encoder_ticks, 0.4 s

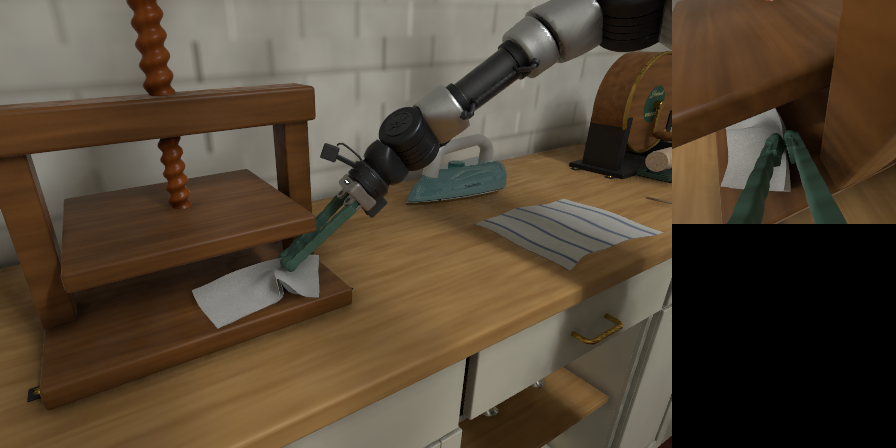R joints 88 68 45 81 11 12 -74, 509 -589 56, 73 -18 -66, -23 -97 0, 2. Torso joints 272. Camera 740 -28 372, -45 -80 -39, -87 50 -2
3046,2820,2560,2972,2174,2185,1204,2,272

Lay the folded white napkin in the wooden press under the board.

3053,2820,2564,2977,2172,2187,1200,0,272
